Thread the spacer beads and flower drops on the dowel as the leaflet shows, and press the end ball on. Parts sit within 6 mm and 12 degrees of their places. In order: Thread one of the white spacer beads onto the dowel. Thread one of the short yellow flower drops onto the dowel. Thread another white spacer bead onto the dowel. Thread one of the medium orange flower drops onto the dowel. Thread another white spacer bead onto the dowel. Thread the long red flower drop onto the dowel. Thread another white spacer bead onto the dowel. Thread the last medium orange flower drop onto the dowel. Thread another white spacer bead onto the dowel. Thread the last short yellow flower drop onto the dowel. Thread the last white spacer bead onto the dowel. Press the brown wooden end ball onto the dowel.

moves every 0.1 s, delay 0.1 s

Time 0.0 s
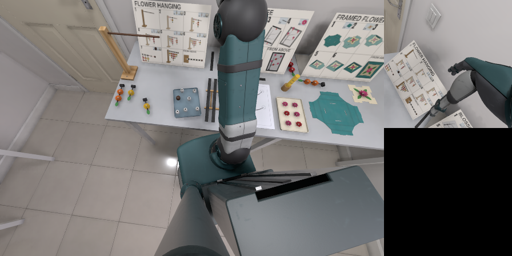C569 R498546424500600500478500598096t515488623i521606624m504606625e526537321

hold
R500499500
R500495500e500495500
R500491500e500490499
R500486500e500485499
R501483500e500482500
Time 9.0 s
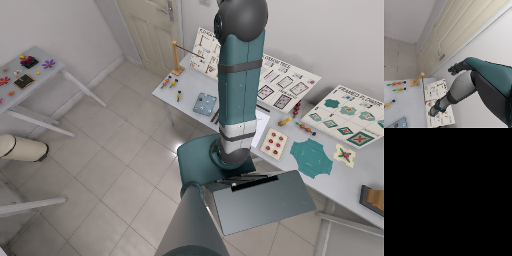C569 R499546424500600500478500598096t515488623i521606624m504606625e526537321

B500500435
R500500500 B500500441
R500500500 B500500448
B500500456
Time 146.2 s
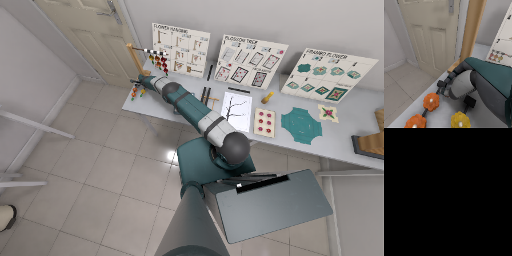C569 R396701421437578498498502600005t515533624i516562625m506544571e481616337

R503477499501500500500m500500497
R508469499503500500500
R522465497507499501500
R537466494511499501500t500504499
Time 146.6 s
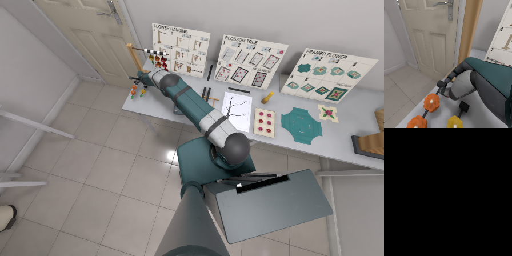C569 R398691421437577500498498600005t515533624i516562625m507544567e482604338

R547469492514499501500t501505499i501496499
R551473491516499501500t501506499i501495499m500501498
R552475491517500500500t501507498i501494499
R552476492518501499500t501508498i501493498m500500497
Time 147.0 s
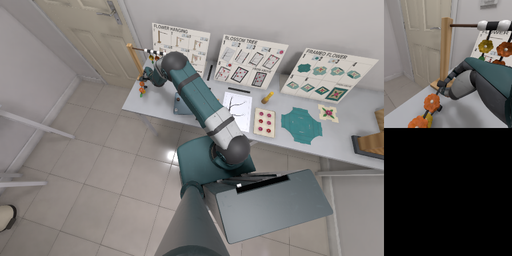C569 R419677418436575516497476597005t515533624i516562625m507544566e488581338

R553476492518502499500t501509498i501492498m500500498
R552476491517502499500m500501498
R552476491518503498500
R551476492518504497500
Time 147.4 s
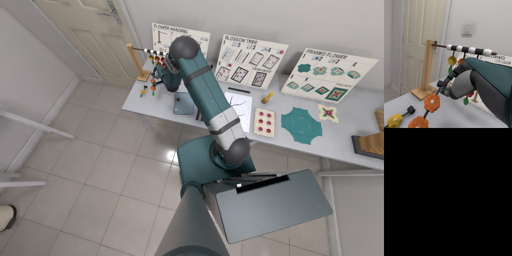C569 R441666415438569537499452588004t515534624i516562625m507545563e497568338

R551476493518505497500
R551475494518506496500
R552475496519507496500
R551474502519508495500
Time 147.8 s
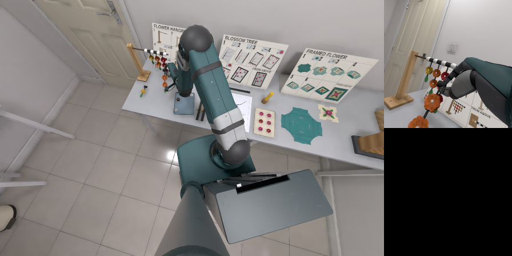C569 R466654412446558562502428569005t515534624i516562625m507545563e508560339

R544475514519509494500
R534477526519509494500
R514484530515505496500i501491497
R495490528509502497500
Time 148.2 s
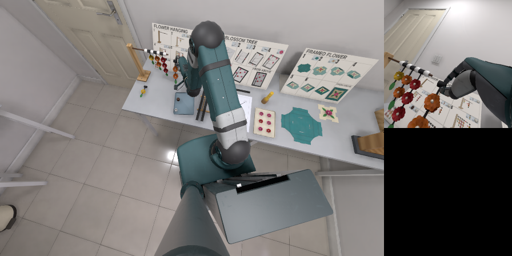C569 R480644420458545579502413550004t515534624i516562625m507545563e513561341

R488495518505500498500
R489498508502499500500
R494499502t502509497
hold
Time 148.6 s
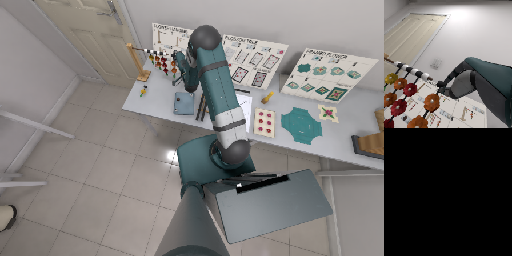C569 R476642426458540581500411545004t515534624i516561625m507545563e512564343

hold
R500500500
hold
hold
R496501501507500500500
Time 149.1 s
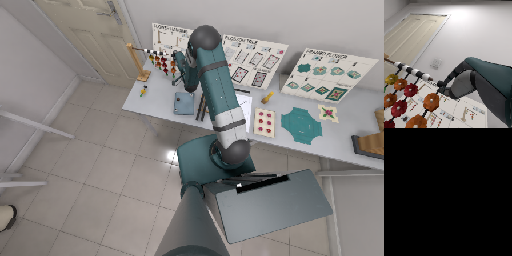C569 R476642426458540581500411545004t516534624i516561625m507545563e512564343

R491503501514500500500
R490504501513500500500
R492503501509500501500
R493500501504499501500
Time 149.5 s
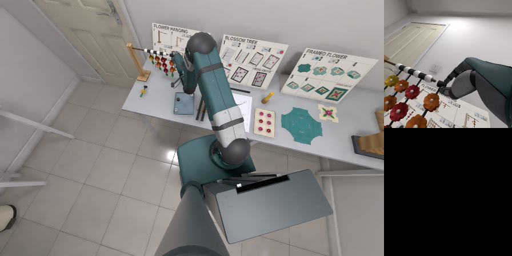C569 R473642427458527586500405530004t516534624i516561625m507545563e509573346

R492500501
R492500502500499500500
R491499502500499500500
R489499503500498500500
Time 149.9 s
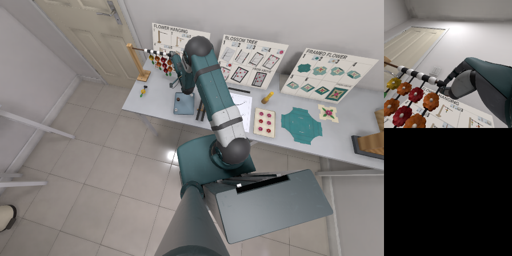C569 R469642428456525586500404528004t516534624i516561625m507545563e507574346

R488500503
R488500503500498500500
R490500503
R494500502
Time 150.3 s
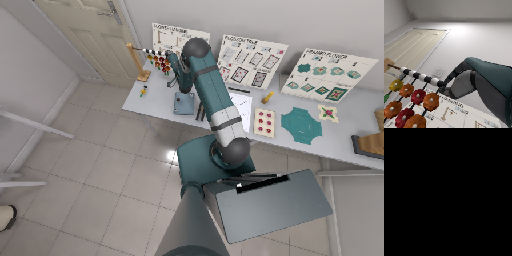C569 R465642429454525585500404528004t516534624i516561625m507545563e506575346

hold
hold
hold
Rt500505499i500496499
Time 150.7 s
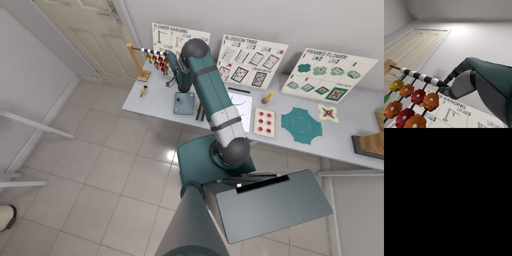C569 R463642429454525585499404528004t516534624i516561625m507545563e505575346

Rt501500500i500499500
R501500500t500498500i500502500
R502500500t500496500i500504500
R505500499500501500500t500496500i500504500
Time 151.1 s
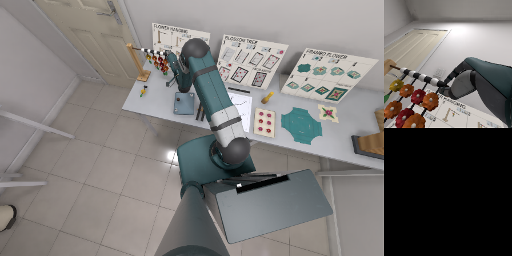C569 R464642429454525585499404528007t517532624i516563625m507545563e505575346

R510501497
R520503493497502501500t500496500i500501500m500499504
R529508487493502501500t499497500i500501500m500498507
R534516480484502503500m500498507
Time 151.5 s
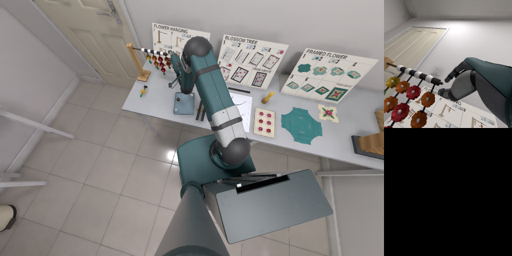C569 R470643427456528585501405531013t516528624i516566625m507545565e507574346

R536525473476501506500m500500506
R537530470472502508500m500500504
R537532469471504509500
R538532469471506509500m499500502
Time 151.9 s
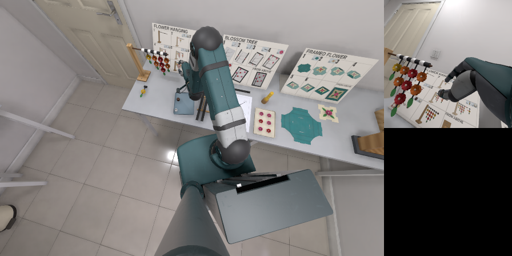C569 R485655415454551573511422562014t516526624i516567625m507543573e514566344

R538532469471508510500i499500500
R538533469471510510500
R537533470472511510500
R535534471472513510500
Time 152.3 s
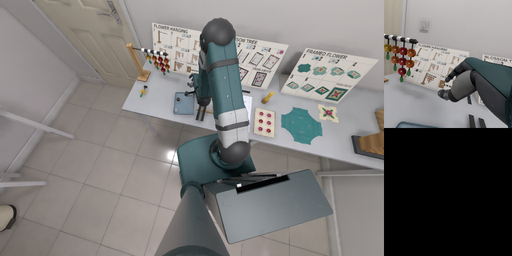C569 R501670400452570552529457585014t516526624i515567625m506543574e521560343

R531535474474513509500
R518536485481509507500
R504534497488505504500
R497525503494501501500
